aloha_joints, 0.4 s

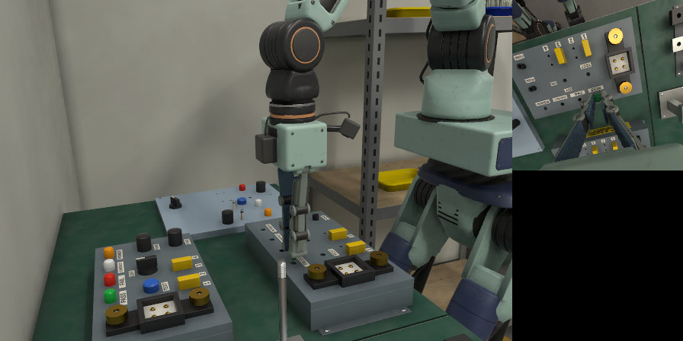R joints -33 37 -15 107 15 38 9, 475 168 69, 0 0 -100, 1 100 0, 14. Torso joints 380. Base. Camera 713 704 348, -31 -91 -28, -94 33 -3
[-0.569, 0.652, -0.263, 1.871, 0.266, 0.656, 0.150, 0.10, 0.380, 0.000, 0.000, 0.000]

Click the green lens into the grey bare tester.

[-0.566, 0.658, -0.260, 1.872, 0.269, 0.648, 0.147, 0.00, 0.380, 0.000, 0.000, 0.000]
